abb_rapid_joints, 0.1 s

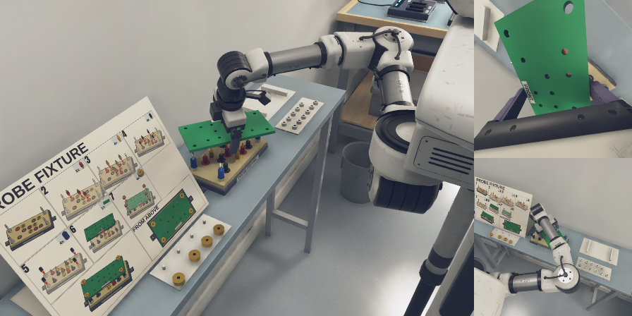R joints 74 104 -84 122 -95 86 -2, 694 -128 104, 26 -21 -94, -74 59 -34, 108. Torso joints 633. Base. Camera 209 619 710, 41 -68 -61, -86 -51 -1
MoveAbsJ [74.3,104.3,-84.3,121.7,-94.5,86.1,-2.4], vmax, fine, tool0;
g_MoveTo 107.8;
Set_torso [633.4];
Set_base [0.0,0.0,0.0];

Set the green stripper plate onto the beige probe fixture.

MoveAbsJ [72.5,105.4,-85.1,120.5,-93.8,88.3,6.3], vmax, fine, tool0;
g_MoveTo 97.9;
